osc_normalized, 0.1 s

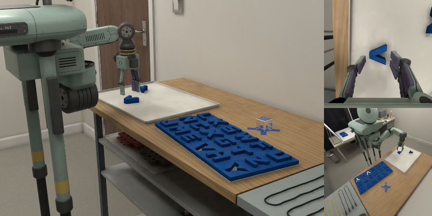R 531 222 62, 0 0 -100, 97 24 0, 63. Base. Camera -225 -1324 517, 49 82 -30, 86 -52 -2

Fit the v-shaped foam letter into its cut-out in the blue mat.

[0.000, 0.000, -0.036, 0.000, 0.000, 0.000, -0.05, 0.000, 0.000, 0.000]
